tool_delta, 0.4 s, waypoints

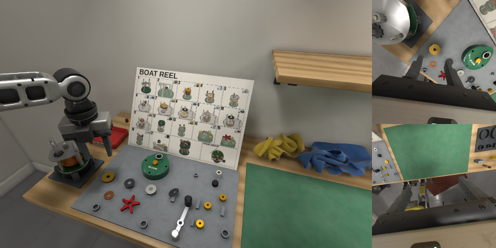R 396 119 159, 0 100 0, 97 0 -23, 110. L -251 369 374, 0 100 0, 98 0 21, 50. Base. Head 13 36. Camera 481, 0 58 81, 100 0 0

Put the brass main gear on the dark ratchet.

R500500500 L499503598499500500500 B500500500
